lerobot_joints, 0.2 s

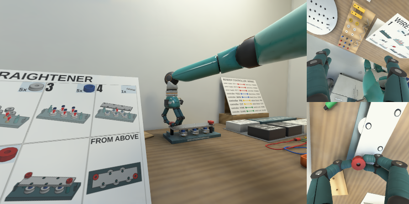R joints 90 85 -84 80 103 -80 -163, 502 -472 65, -1 0 -100, -100 6 0, 21, tips 0 -20 130, 12 19 131, -12 19 131. L joints 131 69 -84 71 -65 114 -55, 487 283 377, 0 0 -100, 0 -100 0, 126, tips 0 75 145, 12 -74 147, -12 -74 147. Torso joints 465. Base. Head -41 2. Camera 176 -60 203, 75 -66 -4, -66 -75 0
{"right_j1.pos": 89.8, "right_j2.pos": 84.8, "right_j3.pos": -83.8, "right_j4.pos": 79.6, "right_j5.pos": 102.6, "right_j6.pos": -79.9, "right_j7.pos": -163.5, "right_grip.pos": 17, "right_thumb_x.pos": 0.0, "right_thumb_y.pos": -19.9, "right_thumb_z.pos": 130.1, "right_index_x.pos": 11.5, "right_index_y.pos": 18.8, "right_index_z.pos": 131.2, "right_middle_x.pos": -11.5, "right_middle_y.pos": 18.5, "right_middle_z.pos": 130.8, "left_j1.pos": 131.1, "left_j2.pos": 68.7, "left_j3.pos": -83.8, "left_j4.pos": 70.7, "left_j5.pos": -64.8, "left_j6.pos": 114.2, "left_j7.pos": -55.4, "left_grip.pos": 100, "left_thumb_x.pos": 0.0, "left_thumb_y.pos": 75.1, "left_thumb_z.pos": 145.4, "left_index_x.pos": 11.5, "left_index_y.pos": -74.1, "left_index_z.pos": 146.5, "left_middle_x.pos": -11.5, "left_middle_y.pos": -74.1, "left_middle_z.pos": 146.5, "t1.pos": 464.8, "forward.pos": 0.0, "left.pos": 0.0, "turn_left.pos": 0.0, "pan.pos": -41.3, "tilt.pos": 2.1}

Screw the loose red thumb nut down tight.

{"right_j1.pos": 89.6, "right_j2.pos": 84.8, "right_j3.pos": -83.7, "right_j4.pos": 79.6, "right_j5.pos": 102.6, "right_j6.pos": -79.9, "right_j7.pos": -152.5, "right_grip.pos": 3, "right_thumb_x.pos": 0.0, "right_thumb_y.pos": -4.9, "right_thumb_z.pos": 119.1, "right_index_x.pos": 11.5, "right_index_y.pos": 6.8, "right_index_z.pos": 123.2, "right_middle_x.pos": -11.5, "right_middle_y.pos": 8.6, "right_middle_z.pos": 123.8, "left_j1.pos": 131.1, "left_j2.pos": 68.7, "left_j3.pos": -83.8, "left_j4.pos": 70.9, "left_j5.pos": -64.7, "left_j6.pos": 114.2, "left_j7.pos": -55.3, "left_grip.pos": 100, "left_thumb_x.pos": 0.0, "left_thumb_y.pos": 75.1, "left_thumb_z.pos": 145.4, "left_index_x.pos": 11.5, "left_index_y.pos": -74.1, "left_index_z.pos": 146.5, "left_middle_x.pos": -11.5, "left_middle_y.pos": -74.1, "left_middle_z.pos": 146.5, "t1.pos": 464.7, "forward.pos": -0.1, "left.pos": -0.1, "turn_left.pos": 0.0, "pan.pos": -41.2, "tilt.pos": 2.1}
